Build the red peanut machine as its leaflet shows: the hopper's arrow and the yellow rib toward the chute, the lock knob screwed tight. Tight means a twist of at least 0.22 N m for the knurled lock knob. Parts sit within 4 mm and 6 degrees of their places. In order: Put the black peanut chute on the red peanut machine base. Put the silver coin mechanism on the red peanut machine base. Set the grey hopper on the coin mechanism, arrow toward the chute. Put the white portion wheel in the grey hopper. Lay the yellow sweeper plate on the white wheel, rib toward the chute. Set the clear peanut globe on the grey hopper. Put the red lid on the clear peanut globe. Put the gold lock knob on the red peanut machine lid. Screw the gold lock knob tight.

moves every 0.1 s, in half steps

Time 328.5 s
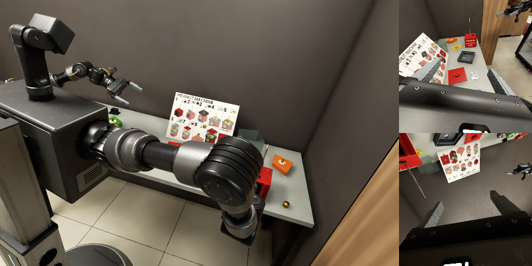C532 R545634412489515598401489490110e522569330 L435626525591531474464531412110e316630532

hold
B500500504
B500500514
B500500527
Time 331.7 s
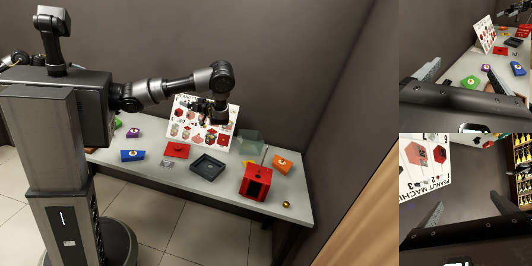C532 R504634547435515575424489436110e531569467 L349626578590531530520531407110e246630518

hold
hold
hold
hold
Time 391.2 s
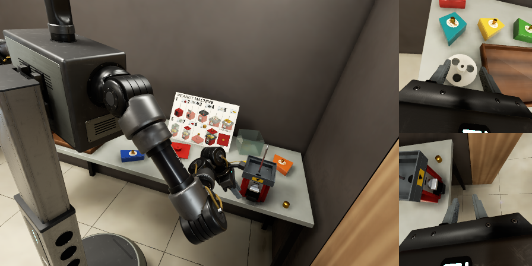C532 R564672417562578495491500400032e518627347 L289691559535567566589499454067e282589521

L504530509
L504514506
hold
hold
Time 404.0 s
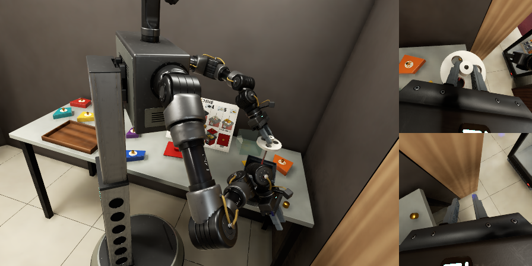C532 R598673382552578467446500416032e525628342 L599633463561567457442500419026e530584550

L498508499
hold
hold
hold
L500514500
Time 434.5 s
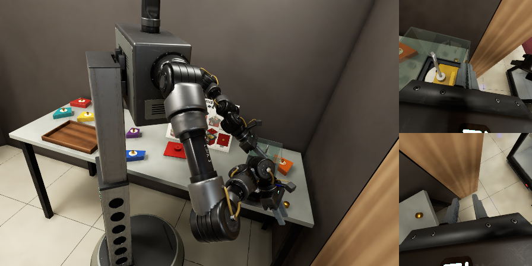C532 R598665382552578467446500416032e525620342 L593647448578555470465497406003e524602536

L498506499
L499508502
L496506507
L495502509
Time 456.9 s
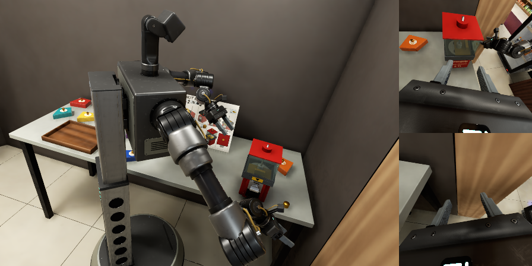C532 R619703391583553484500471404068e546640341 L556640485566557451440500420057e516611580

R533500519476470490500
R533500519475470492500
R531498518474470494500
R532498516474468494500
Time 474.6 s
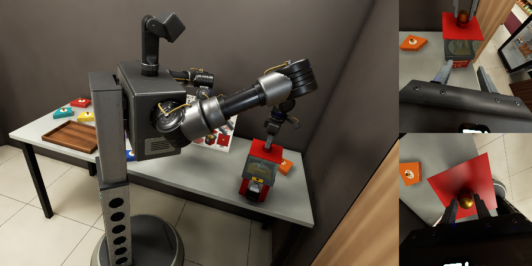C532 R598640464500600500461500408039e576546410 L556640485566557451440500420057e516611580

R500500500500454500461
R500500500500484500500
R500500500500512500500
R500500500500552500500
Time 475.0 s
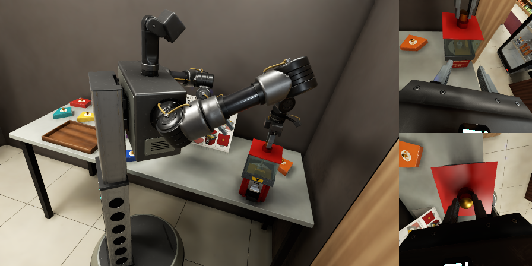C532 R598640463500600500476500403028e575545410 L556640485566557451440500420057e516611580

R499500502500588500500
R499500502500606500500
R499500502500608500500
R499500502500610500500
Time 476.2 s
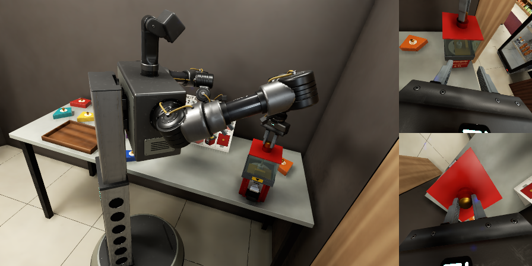C532 R598640463500600500439500580028e580553407 L556640485566557451440500420057e516611580

R501500503501608498500e496494503
R501500503501610498500
R501502503501608498500e502504501
R501500503500610500500e498496504
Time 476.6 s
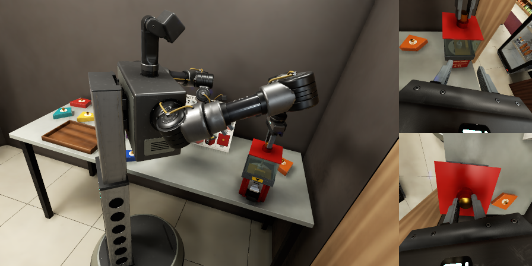C532 R598640464500600500513500599028e580554407 L556640485566557451440500420057e516611580

R501502503500608500500
R501502503500608500500e502502501
R501502503500610500500e498494504
R501502503501610498500
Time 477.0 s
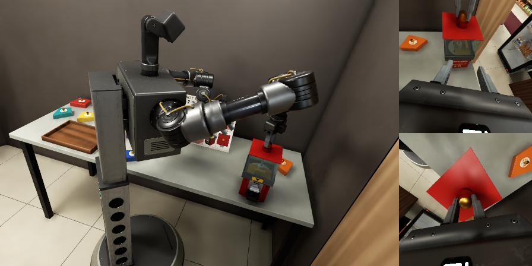C532 R598640464500600500572500569028e580553407 L556640485566557451440500420057e516611580

R501502503500608500500e502504501
R501502503500610500500e496496503
R499502502501610498500
R499502502500608500500e503504499
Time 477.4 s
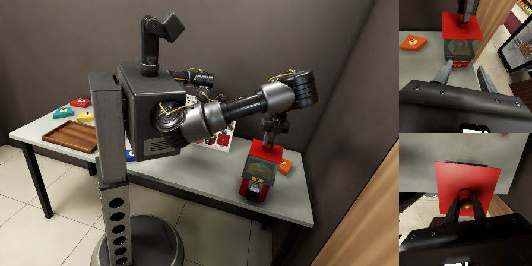C532 R598640464500600500600500497028e580553407 L556640485566557451440500420057e516611580

R499502502500608500500e499496502
R499502502501608498500
R499502502500606500500
R499502502500594500500e505512498
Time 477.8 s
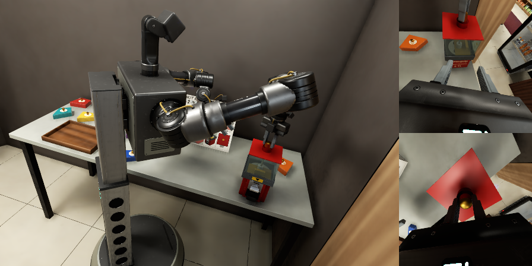C532 R598640464500600500563500422028e580554407 L556640485566557451440500420057e516611580

R499500502500576500500
R499500502500544500500
hold
hold
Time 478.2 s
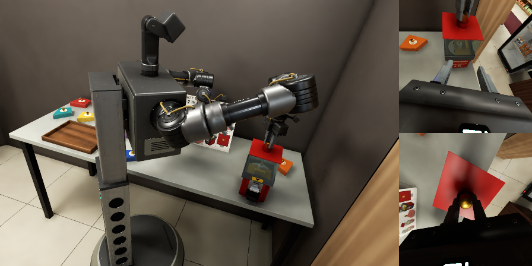C532 R598640464500600500532500405028e581555407 L556640485566557451440500420057e516611580

R499500502500500500500
hold
hold
R499500502500494500514
R499500502500482500511
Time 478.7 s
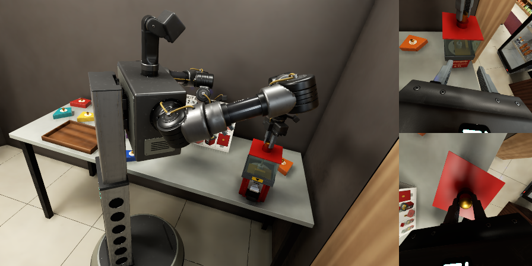C532 R598640464500600500534500406035e581555407 L556640485566557451440500420057e516611580

R499500502500448500500
R500500500500412500500e492484503
R500500500500394500500
R500500500500390500500
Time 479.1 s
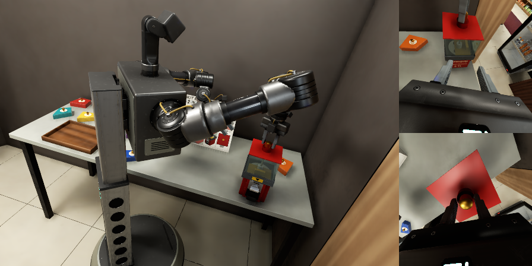C532 R598640464500600500582500443039e580553408 L556640485566557451440500420057e516611580

R498500499500392500500e491482504
R500500500500392500500
R500498500500392500500
R500500500500392500500
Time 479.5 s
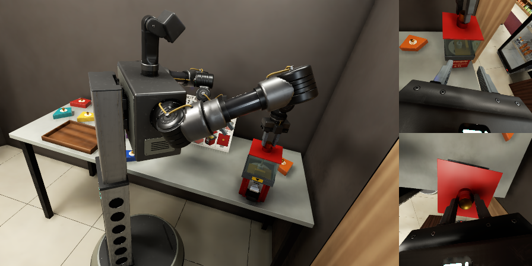C532 R598640464500600500599500516039e578550409 L556640485566557451440500420057e516611580

R500500500500390500500
R501500498500390500500e497496501
R500498500500392500500
R498500499500390500500e503502499
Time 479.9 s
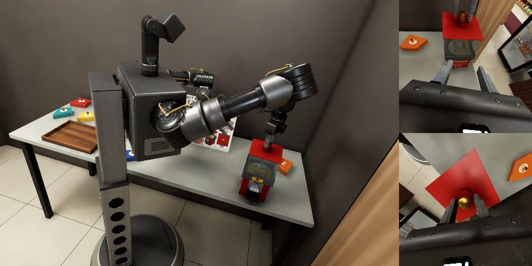C532 R598640464500600500559500581039e577548409 L556640485566557451440500420057e516611580

R498500499500390500500
R500500500500390500500
R500498500500392500500e500502500
R499500502500390500500
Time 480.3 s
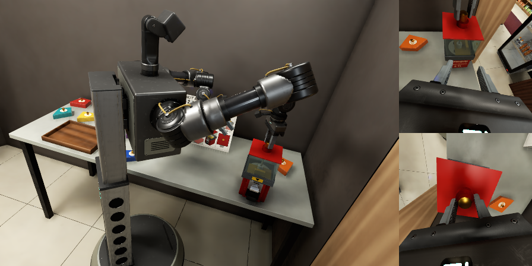C532 R598640464500600500484500599039e577548409 L556640485566557451440500420057e516611580

R500500500500392500500
R500500500500392500500e501502498
R500500500500392500500
R500500500500390500500e504506497
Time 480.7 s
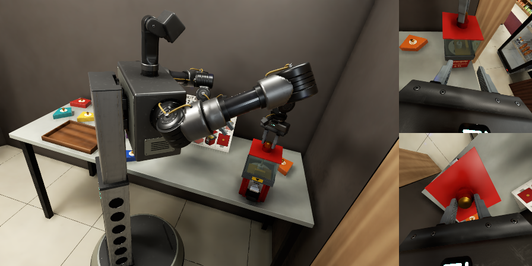C532 R598640464500600500420500560039e577548409 L556640485566557451440500420057e516611580

R500498500500390500500
R498500499500390500500
R498500499500392500500e500500500
R500500500500392500500e504506497
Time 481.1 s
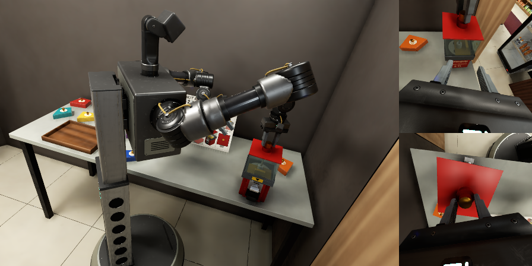C532 R597640464500600500401500485039e577548409 L556640485566557450440500420057e516611580

R500500500500392500500
R500500500500394500500e502502501
R500500500500422500500
R500500500500454500461
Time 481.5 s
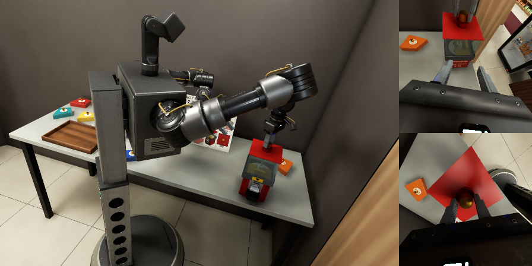C532 R598640464500600500429500429039e577548409 L556640485566557451440500420057e516611580

R500498500500486500500
R500498500500512500500
R501500503500554500500
R501500503500590500500
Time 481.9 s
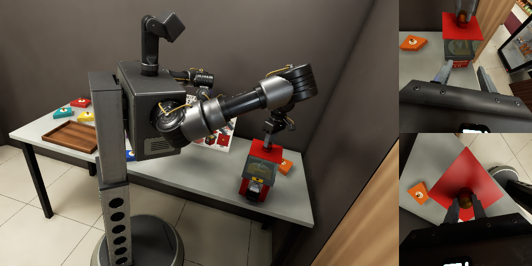C532 R598640464500600500417500445029e578549409 L556640485566557451440500420057e516611580

R501500503500608500500
R501500503501610498500
R499500502501612498500
R499500502501614498500e505512494
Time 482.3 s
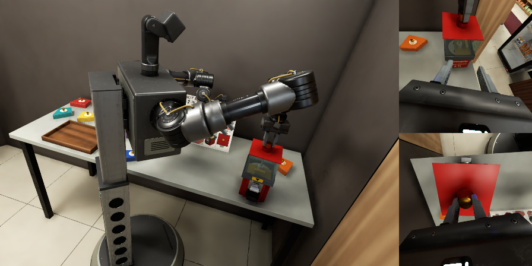C532 R598640464500600500402500520029e580553407 L556640485566557451440500420057e516611580

R499500502501612498500e498498499
R499500502501612498500
R499500502501610498500e503504499
R499500502500610500500e497496501
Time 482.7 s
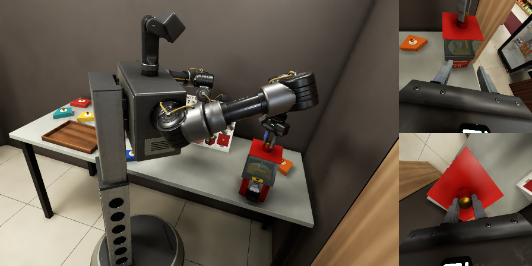C532 R598640464500600500446500584029e580554407 L556640485566557451440500420057e516611580

R499500502500612500500
R499500502500610500500e502504501
R499500502500610500500e499496502
R499500502501610498500
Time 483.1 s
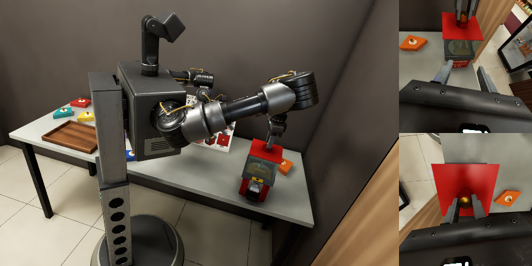C532 R598640464500600500522500597029e580553407 L556640485566557451440500420057e516611580

R499500502501612498500e502504501
R499500502500610500500e496494503
R499500502500612500500
R499500502501610498500e502504501
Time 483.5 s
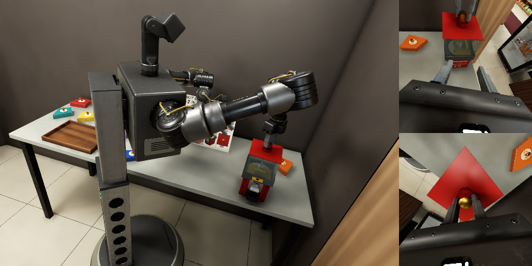C532 R598640463500600499585500553029e580553407 L556640485566557451440500420057e516611580

R501500503501612498500e497494501
R501500503501612498500
R501500503501612498500e503504499
R501500503501610498500e498496499
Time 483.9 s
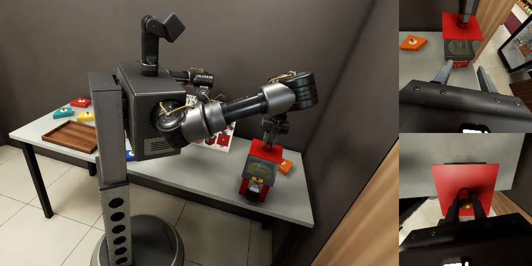C532 R598640463500600499597500476029e580554408 L556640485566557451440500420057e516611580

R501500503501612498500
R501500503501608498500e504508497
R501500503501594498500
R501500503501576498500e496494503
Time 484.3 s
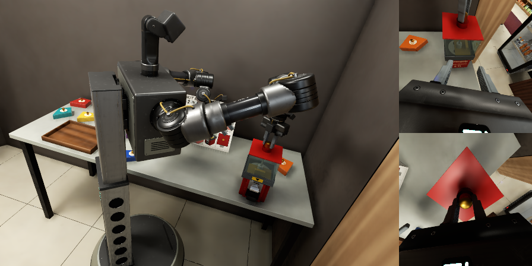C532 R598640463500600500558500419029e580555407 L556640485566557451440500420057e516611580

R501500503501544498500
hold
R501500503500502500500
R501500503500500500500
hold
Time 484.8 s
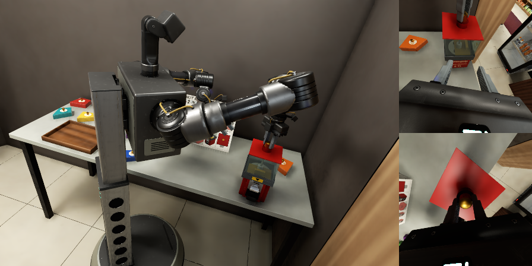C532 R598640463500600500546500411029e580554407 L556640485566557451440500420057e516611580

R501500503500496500515
R501500503500492500510
R501500503500466500500
R500500500500428500500e493484505
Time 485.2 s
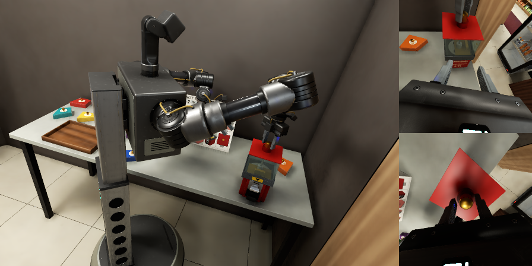C532 R598640464500600500555500417039e580553408 L556640485566557451440500420057e516611580

R498500499500402500500
R498498499500392500500
R500498500500392500500e490482506
R501500498500390500500
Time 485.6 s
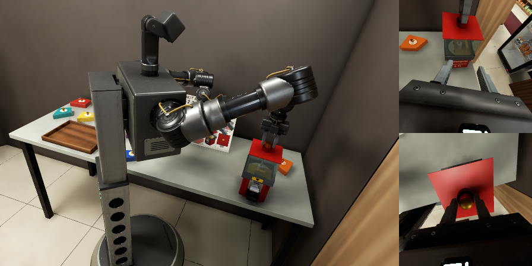C532 R598640464500600500597500475039e578549409 L556640485566557451440500420057e516611580

R500500500500390500500e497496501
R500500500500390500500
R500500500498392499500
R500498500498392499500e502502501
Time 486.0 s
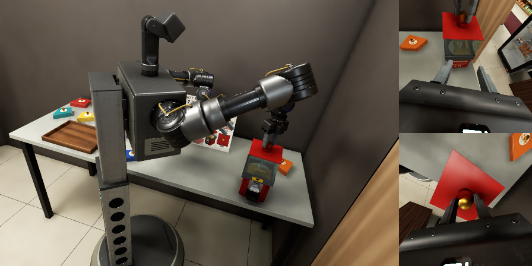C532 R598641464500600500586500551039e577548409 L556640485566557451440500420057e516611580

R499498502500390500500
R500500500500390500500
R500500500500388500500e500500500
R498500499500392500500
